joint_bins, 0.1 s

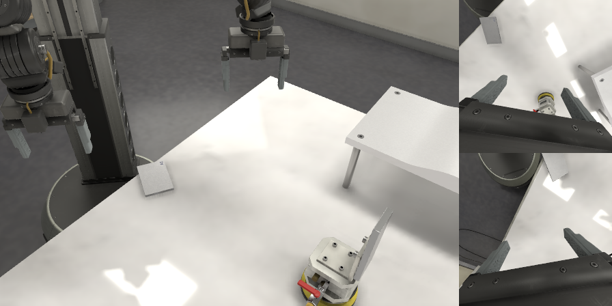R joints 101 -21 -136 70 -42 26 -170, 521 84 304, -1 3 -100, 3 100 3, 110. L joints -46 119 14 117 -47 0 131, 402 494 348, 6 -1 -100, 4 100 0, 110. Torso joints 830. Camera 1144 347 831, -73 9 -67, 12 99 1

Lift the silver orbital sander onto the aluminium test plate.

125 131 132 126 129 128 134 239 140 113 119 132 130 113 109 255 128
